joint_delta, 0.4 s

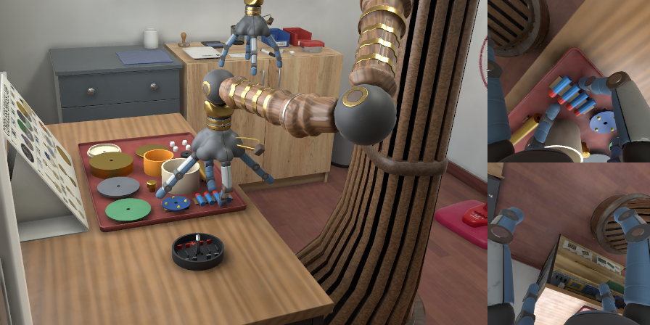R joints 105 105 -123 142 73 -58 -53, 297 -499 160, 0 0 -100, 0 100 0, 195, tips 0 -110 179, 109 0 179, 0 109 179, -109 0 179. L joints 76 63 -118 126 52 -86 -16, 454 278 23, 0 0 -100, -27 96 0, 57, tips 0 38 179, 146 0 157, 0 -38 179, -146 0 157. Torso joints 422. Base. Camera 520 1506 681, -10 -90 -42, -100 9 4

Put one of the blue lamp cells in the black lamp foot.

Rt500500500i500500500m500500500r500500500 L500500499499499501500493t500496500i499500501m500505499r503500503 B500500500
